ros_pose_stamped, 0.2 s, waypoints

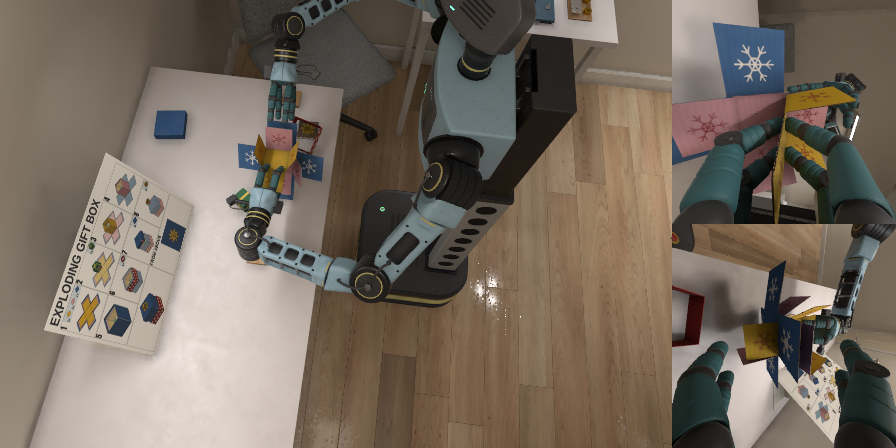R 475 -17 1001, -1 81 -59, -1 59 81, 112, tips 18 -66 131, 19 67 131, -19 66 131, -19 -66 131. L 477 118 953, -8 -99 -15, 0 -15 99, 0, tips 19 7 129, 19 -5 129, -19 -5 131, -19 6 130. Base. Camera 270 706 2118, 2 -37 -93, -99 -12 2
right_pose: {position: {x: 0.4752, y: -0.0166, z: 1.0012}, orientation: {x: 0.008, y: -0.890, z: -0.455, w: 0.003}}
right_gripper: {position: 0.1117}
right_thumb: {thumb_x: 0.0182, thumb_y: -0.0660, thumb_z: 0.1309}
right_index: {index_x: 0.0186, index_y: 0.0666, index_z: 0.1311}
right_middle: {middle_x: -0.0186, middle_y: 0.0662, middle_z: 0.1309}
right_ring: {ring_x: -0.0186, ring_y: -0.0659, ring_z: 0.1311}
left_pose: {position: {x: 0.4772, y: 0.1182, z: 0.9532}, orientation: {x: 0.757, y: -0.026, z: -0.031, w: 0.652}}
left_gripper: {position: 0.0000}
left_thumb: {thumb_x: 0.0186, thumb_y: 0.0066, thumb_z: 0.1285}
left_index: {index_x: 0.0186, index_y: -0.0051, index_z: 0.1285}
left_middle: {middle_x: -0.0186, middle_y: -0.0050, middle_z: 0.1308}
left_ring: {ring_x: -0.0186, ring_y: 0.0059, ring_z: 0.1296}
base: {forward: 0.0000, left: 0.0000, turn_left: 0.000}

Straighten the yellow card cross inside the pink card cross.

right_pose: {position: {x: 0.4758, y: -0.0235, z: 1.0056}, orientation: {x: 0.009, y: -0.890, z: -0.455, w: 0.004}}
right_index: {index_x: 0.0186, index_y: 0.0663, index_z: 0.1312}
right_middle: {middle_x: -0.0186, middle_y: 0.0661, middle_z: 0.1309}
right_ring: {ring_x: -0.0186, ring_y: -0.0664, ring_z: 0.1312}
left_thumb: {thumb_x: 0.0186, thumb_y: -0.0018, thumb_z: 0.1248}
left_index: {index_x: 0.0186, index_y: 0.0075, index_z: 0.1221}
left_middle: {middle_x: -0.0186, middle_y: 0.0161, middle_z: 0.1187}
left_ring: {ring_x: -0.0186, ring_y: -0.0145, ring_z: 0.1170}
